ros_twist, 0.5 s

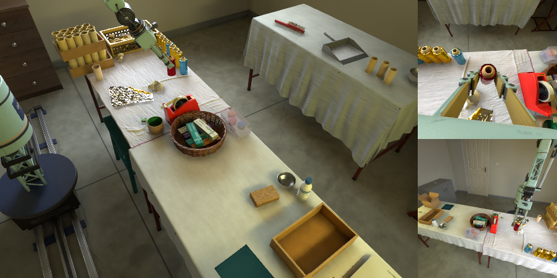R 923 -198 199, 52 -11 -85, -22 -98 0, 46. Base. Camera 364 -1514 1055, 37 59 -72, 85 -53 1

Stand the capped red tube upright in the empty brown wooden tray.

twist: {linear: {x: 0.002, y: -0.260, z: 0.051}, angular: {x: -0.01, y: 0.00, z: -0.26}}
gripper: {position: 0.044}
cmd_vel: {linear: {x: 0.000, y: 0.000}, angular: {z: 0.000}}
